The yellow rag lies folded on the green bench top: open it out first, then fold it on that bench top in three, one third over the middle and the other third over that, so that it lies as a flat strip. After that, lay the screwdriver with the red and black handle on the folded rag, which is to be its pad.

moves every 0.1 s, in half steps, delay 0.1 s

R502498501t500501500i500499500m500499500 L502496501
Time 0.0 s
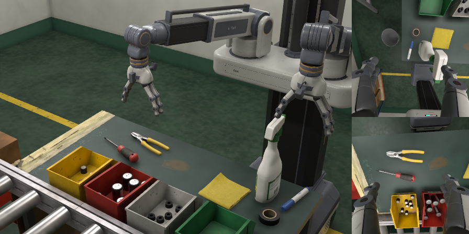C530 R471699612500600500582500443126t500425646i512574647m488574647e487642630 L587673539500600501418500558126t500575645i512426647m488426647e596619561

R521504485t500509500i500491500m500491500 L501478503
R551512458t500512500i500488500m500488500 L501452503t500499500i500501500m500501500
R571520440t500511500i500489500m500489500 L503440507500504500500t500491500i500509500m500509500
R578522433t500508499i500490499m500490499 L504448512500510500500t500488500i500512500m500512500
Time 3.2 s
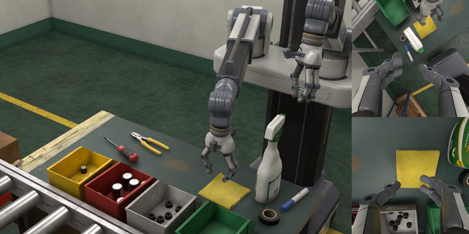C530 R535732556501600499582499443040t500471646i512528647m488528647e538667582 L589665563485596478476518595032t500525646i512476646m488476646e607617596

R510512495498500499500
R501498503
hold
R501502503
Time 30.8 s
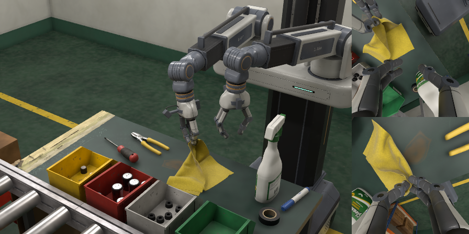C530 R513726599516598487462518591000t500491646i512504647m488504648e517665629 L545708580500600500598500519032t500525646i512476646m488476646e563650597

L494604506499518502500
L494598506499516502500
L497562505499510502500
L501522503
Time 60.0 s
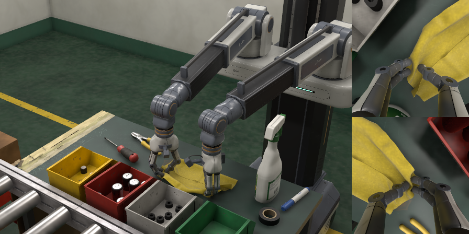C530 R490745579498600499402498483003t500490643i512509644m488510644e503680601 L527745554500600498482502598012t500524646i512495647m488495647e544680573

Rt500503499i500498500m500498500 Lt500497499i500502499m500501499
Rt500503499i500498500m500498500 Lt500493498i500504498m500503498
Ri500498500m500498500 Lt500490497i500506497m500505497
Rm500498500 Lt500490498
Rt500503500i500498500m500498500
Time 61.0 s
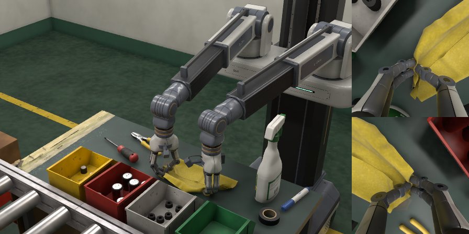C530 R490744579498600499402498483000t500493643i512506645m488506645e503680601 L527745555500600498482502598000t500517644i512502645m488501645e544680573

R505462508t500504499m500497499 L506460506
R504464505i500497499 L506464506
R502482504m500497499 Lm500503499
hold
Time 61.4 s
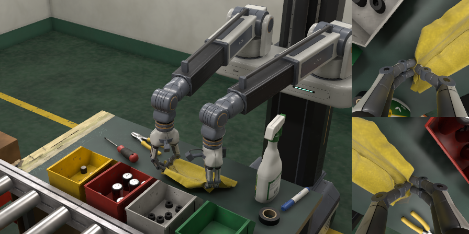C530 R491739580498600499402498483000t500493644i512506645m488506645e504676602 L527740555500600498482502598000t500516644i512502645m488502645e545676574

Rt500505498i500496499 Lt500495499
Rm500496499 L501496503
Lm500503499
Lt500494498i500504498
Lm500504498
R502498501498496499500i500496498 L502498501500504500500
R504494505490484497500 L505494503499514506500
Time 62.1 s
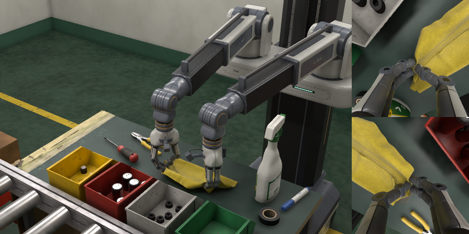C530 R491739580499600500402499483000t500493644i512506646m488506646e504676602 L527740555500600498482502598000t500516644i512502645m488502645e545675574

R507490509482474491500 L510490503500526512500
R508488510478468489500 L511488504499532513500
R508490510478468489500 L511490504499532513500
R507490509478468489500 L510490506498532515500
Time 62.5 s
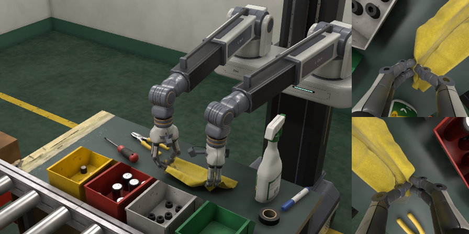C530 R492738581504599490405501467000t500493644i512506645m488505646e502675609 L528739556494600498498501600000t500516644i512502645m488502645e549675575

R508490510480466490500 L510490506498534515500
R508492510481464493500 L510490506497536512500
R508494510482464499500 L510492506495536509500
R508494510484464504500 L509494508491536507500
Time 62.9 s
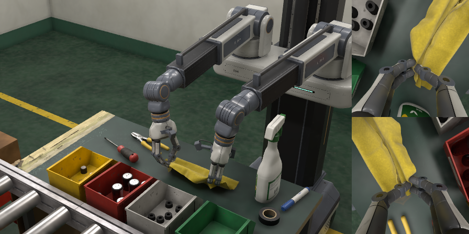C530 R494737582515596478416501445000t500493644i512506645m488505646e499675616 L530737557484599500521504598000t500516644i512502645m488502645e557674575

R507494511485464510500 L508496510487536506500
R509496512486464512500 L508496510485536505500
R509498512486464515500 L508496510486536503500
R507498511488464516500 L508498510485536502500
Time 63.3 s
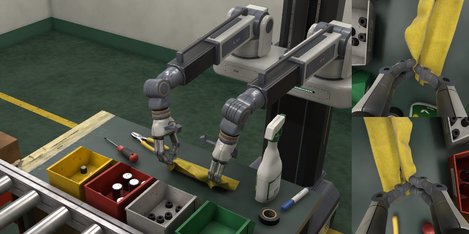C530 R495736584516595472433489426000t500493644i512506645m488505646e500676622 L531737558479598497545513588000t500516644i512502645m488502645e561674579

R508496510488464516500 L508498510485538502500
R508496510488466516500 L507498511485538502500m500504499
R507498511488466516500 L507498509485536502500
R507498511490466517500 L507498509483536501500
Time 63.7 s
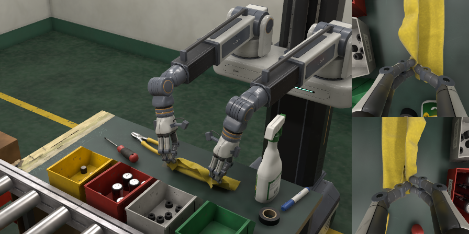C530 R497736586513593467456476414000t500493644i512506645m488505646e503676626 L533737560476597493567522571000t500516644i512502645m488502645e564674583

R507500511490464520500 L507498509484536500500
R507500511490464520500m500496498 L507500509482536499500t500494498
R505502510492466521500 L507502509482534499500
R505504510494468522500 L507504509481534496500
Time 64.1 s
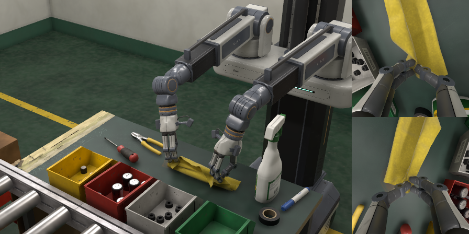C530 R498737587510592463483465408000t500493644i512506646m488505646e506677630 L533737561473596488582529549000t500516644i512502646m488503645e567675587

R507506509494468522500 L508504507481534493500
R507506509496466523500 L508506507481534493500
R505506508497466524500 L506508506481534493500
R504506509497468524500 L506508506480534490500t500494498
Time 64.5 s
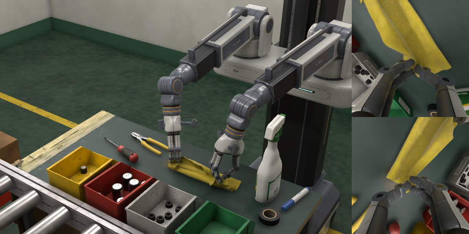C530 R499738589505592461511460409000t500493644i512507646m488506646e510678633 L534738563472594482592531523000t500516644i512500646m488503645e568677592

R504508509497468524500 L506508506478532489500
R504508509496468526500 L508506507479532492500
R504506509497472524500 L509506505481530493500
R503502507499482513500 L505504503489520496500m500504498
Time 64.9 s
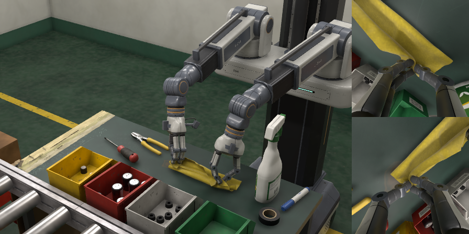C530 R500740590499591459538462416000t500494644i512508646m488506646e515680636 L535740564473593476596527497000t500515645i512499647m488503645e569679596

R500500504500494504500 L504500500
hold
hold
Li500509496
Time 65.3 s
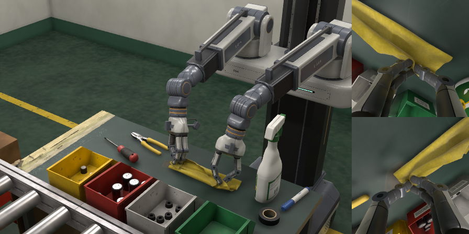C530 R501741591497591458547464419000t500494644i512508646m488506646e516681637 L535741564472592474596525486000t500515645i512498647m488503645e570680598

L503498499
R498496503497498505500 L504498500494502499500
R500496504492492514500 L503496502486508501500
R501496505488490521500 L505496503479510504500
R500496507488488523500 L508496502476512504500
R500496507488488523500 L508498502476512502500
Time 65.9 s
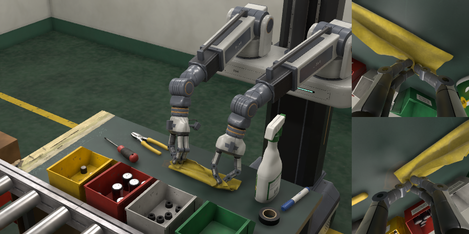C530 R501741591492588453554464424000t500494644i512508646m488506646e519682640 L535741565470590467595524480000t500515645i512498647m488503645e571681602

R500496507488488521500 L508498502476512502500
R501498505488488521500 L505496503477512503500
R500498507487488522500 L505496503477512503500
R501496505487490522500 L505498503477512503500
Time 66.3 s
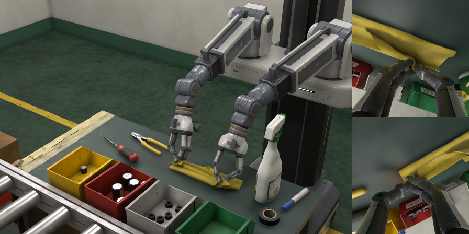C530 R501741592484582445566467432000t500495643i512504645m488508646e524684646 L536741565465583456592522468000t500515645i512499647m488503645e575684608

R501496505488490521500 L505498503477514503500
R500496504491492515500 L505498503482510503500
R501498503495496509500 Lt500494498
Rt500503499i500497499
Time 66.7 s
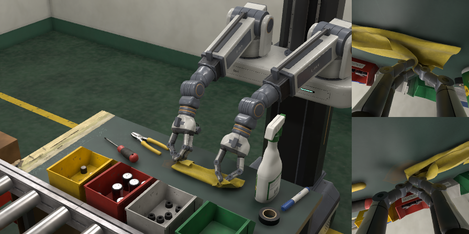C530 R501740592477574437575472440000t500495643i512504645m488504645e527687651 L537740565459575447588518457000t500515644i512502646m488502646e579687613

hold
hold
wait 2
L503498499
hold
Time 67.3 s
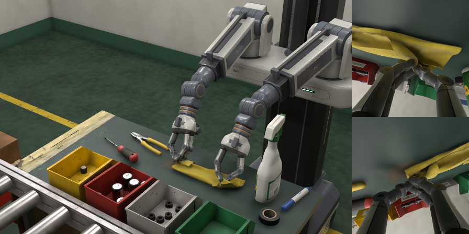C530 R501740592476573436576473441000t500496643i512504645m488504645e528688651 L537740565459574447588518456000t500515645i512502646m488502646e579688613

hold
L500498500
hold
hold
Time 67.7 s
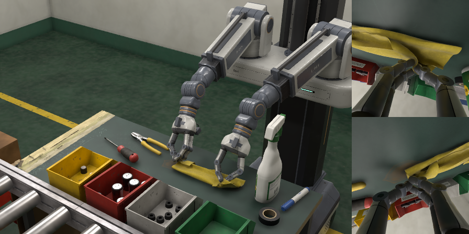C530 R501740592476573436576473441000t500496643i512504645m488504645e528688651 L537741565459574447588518456000t500515645i512502646m488502646e579688613

hold
R499486502507506488500
R496472502514514476500t500499500i500501500m500501500
R495466501518520471500t500494502i500505501m500505501
R497468501518520471500t500491503i500508502m500508502
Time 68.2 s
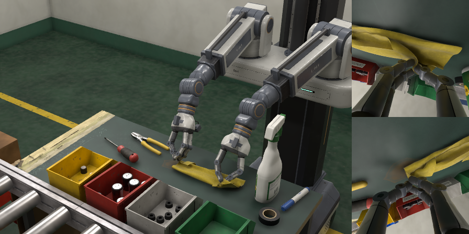C530 R500738592480578441571470436000t500495643i512504645m488505645e526684649 L537741565459574447588518456000t500515645i512502646m488502646e579688613

R500472496521520473500t500488502i500511501m500511501
R503476490523520474500i500509501
R507478485523520477500
R509480482523522477500
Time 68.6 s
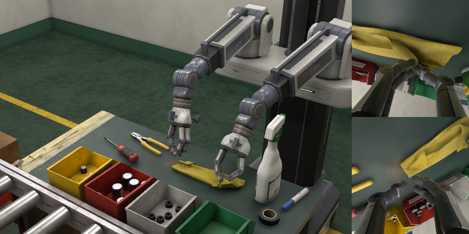C530 R500733592488589455554468422013t500484646i512514646m488514646e521675640 L537741565459574447588518456000t500515645i512502646m488502646e579688613

R510482480525522478500
R510486480525520478500
R511486481525520478500
R512486479525522478500
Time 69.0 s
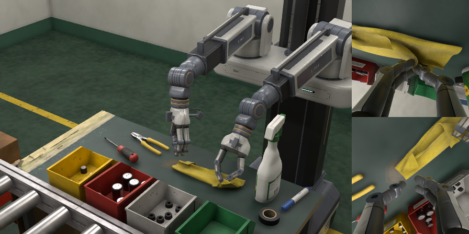C530 R502730588498596473536475410017t500482645i512517647m488517646e516669627 L537741565459574447588518456000t500515645i512502646m488502646e579688613

R512484479524522479500
R510486480523520481500
R506490490515512486500
hold
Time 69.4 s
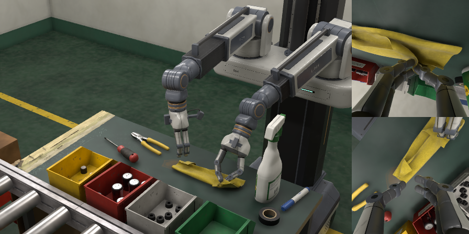C530 R505727585509599489519488403017t500482645i512517647m488517646e511666613 L537741565459574447588518456000t500515645i512502646m488502646e579688613

hold
hold
Li500505498m500504498
Lt500496499i500499499m500499499
Lt500499500i500489501m500489501
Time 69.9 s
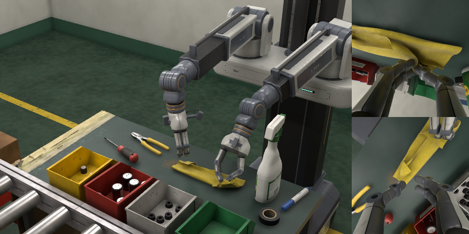C530 R505727584512599492517490402017t500482645i512517647m488517646e510666611 L537741565459574447588518456000t500515645i512502646m488502646e579688613

Lt500502501i500483501m500483501
Lt500504501i500483501m500483501
Lt500503501i500489501m500489501
Li500495500
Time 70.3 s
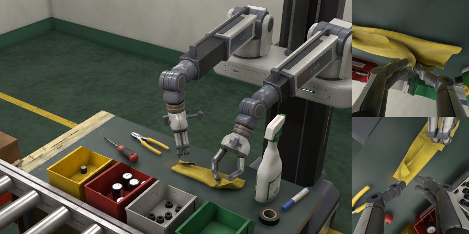C530 R505727584512599492517490402017t500482645i512517647m488517646e510666611 L537741565459574447588518456013t500517645i512486647m488487646e579688613

hold
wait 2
L506482501513494498500
L508468502526488495500
L509462501532484494500
